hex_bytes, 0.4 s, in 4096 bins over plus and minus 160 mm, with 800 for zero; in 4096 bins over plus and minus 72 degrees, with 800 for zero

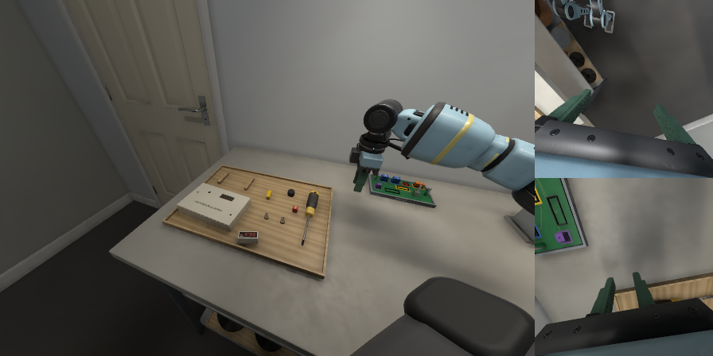R 282 341 438, 0 100 0, -32 0 -95, 32. L -417 212 -28, 0 100 0, -91 0 -42, 110. Base. Head -25 36. Camera 421, 0 59 81, 100 0 0

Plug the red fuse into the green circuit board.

327B2A8097FF8037CFB61800800800800800800000800800800800800
